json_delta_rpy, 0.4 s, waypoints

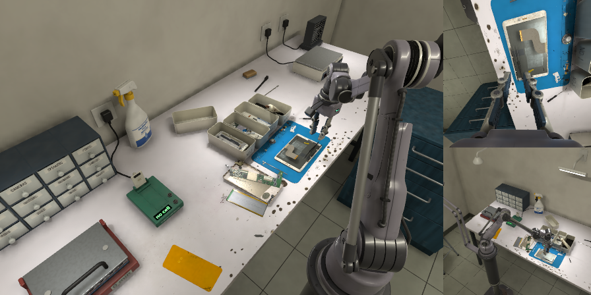R 286 -412 114, 0 0 -100, 98 -20 0, 25. Camera 51 342 757, 48 -52 -71, -74 -68 -1

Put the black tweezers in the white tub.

{"arm": {"position": {"x": 5.0, "y": -16.6, "z": -41.6}, "rotation": {"roll": -0.2, "pitch": 0.0, "yaw": 13.3}}}
